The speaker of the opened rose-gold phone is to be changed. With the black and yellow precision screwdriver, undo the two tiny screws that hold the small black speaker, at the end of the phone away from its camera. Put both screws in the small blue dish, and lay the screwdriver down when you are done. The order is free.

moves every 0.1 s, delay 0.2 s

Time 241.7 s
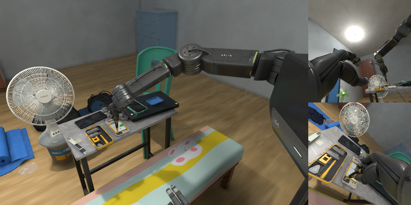C530 R455623428500600505447496585005t512530604i520548605m505549605r492536546l481535542e536552430 L515621332456518588543590502041t512487605i520434606m505434605r492466555l482467550e590611242

R502501500499455500500
R502501501499455500500
R502501501499455500500
R502501501499455500500
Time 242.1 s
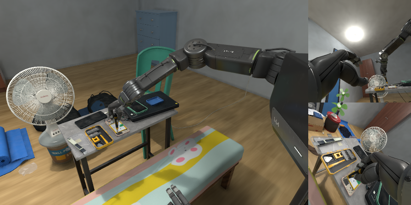C530 R455623428498600505410496543005t513530604i520548605m505549605r492536546l481535542e543550441 L515620332456518588543590502041t512487605i520434606m505434605r492466555l482467550e590611243

R501501501499455501500
R500501502500456501500
R500501502500456501500
R500501502499455501500
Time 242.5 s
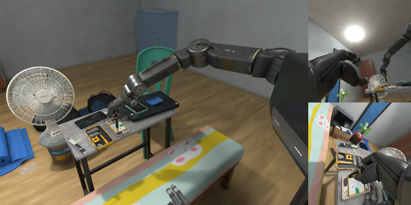C530 R456623428497600502400498492005t513530604i520548605m505549605r492536546l481535542e547552446 L515620332456518588543590502041t512487605i520434606m505434605r492466555l482467550e590611243

R500501501499455501500
R501500501498457501500
R502498499498469501500
R502495498498486501500
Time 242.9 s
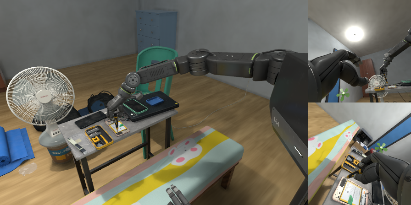C530 R455623429497600502413498450005t513530604i520548605m505549605r492536546l481535542e547562444 L515620332456518588543590502041t512487605i520434606m505434605r492466555l482467550e590611243

R502494499500512500500e508491514
R502495500501535500500t501515494i498491496m500492496e519479531
R503497499500547500500t501513495m500493497e521470531
R503499497499550501500t501515494m500492496
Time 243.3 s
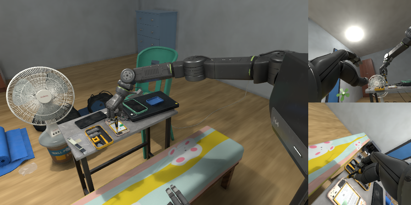C530 R455622429496600499430496429005t513530604i520548605m505549605r492536546l481535542e543564439 L515621332456518588543590502041t512487605i520434606m505434605r492466555l482467550e590611243

R503500497498549501500t502518493i497490496m500491496
R502499497498549501500t502519492e495475497
R501499498499550501500i498490496
R500498499500554501500m499491495
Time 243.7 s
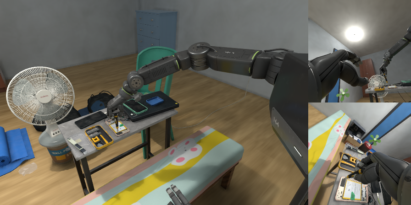C530 R455622429497600503403498476006t513530604i520548605m505549605r492536546l481535542e548554447 L515620332456518588543590502041t512487605i520434606m505434605r492466555l482467550e590611242

R499497499500557502500e479496475
R498497499501559502500
R498497500501560501500
R500500499501560500500e470509450
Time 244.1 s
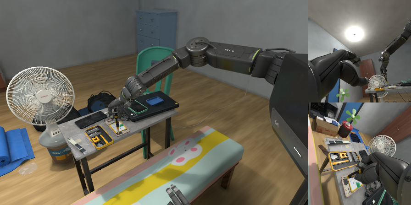C530 R456622428499600502404498527005t513530604i520548605m505549605r492536546l481535542e544549443 L515620332456518588543590502041t512487605i520434606m505434605r492466555l482467550e590611242

R501500499501555499500
R501500498501538499500
hold
Rt502517493
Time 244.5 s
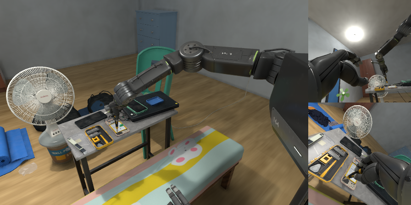C530 R455622429500600503448497585005t513531604i520548605m505549605r492536546l481535542e535551429 L515621332456518588543590502041t512487605i520434606m505434605r492466555l482467550e590611243

Rt501512496i498492497m500493497
R502499500
hold
hold
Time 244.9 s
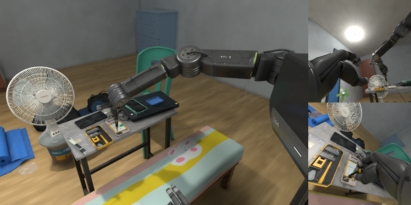C530 R455622428501600504463497593005t513530604i520548605m505549605r492536546l481535542e533553423 L515620332456518588543590502041t512487605i520434606m505434605r492466555l482467550e590611242

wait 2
R501500500
R502501500
R502502500
R502502500
R501502500
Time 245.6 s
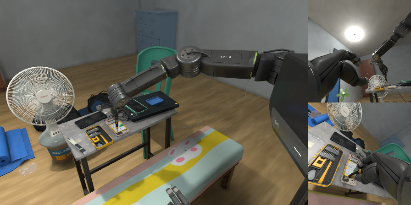C530 R455622428501600504464497593006t513530604i520548605m505549605r492536546l481535542e533554423 L515621332456518588543590502041t512487605i520434606m505434605r492466555l482467550e590611242

R501502500
R501502500
Rt501514495
Rt502516493i498491496m500492496
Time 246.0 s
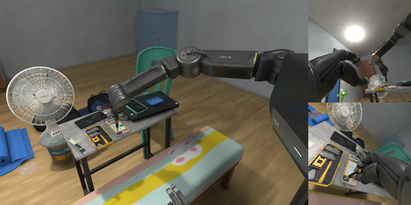C530 R455623428501600504464497593006t513530604i520548605m505549605r492536546l481535542e533554423 L515620332456518588543590502041t512487605i520434606m505434605r492466555l482467550e590611242

Rt502518493i498490496m500491496
Rt502519492
hold
hold
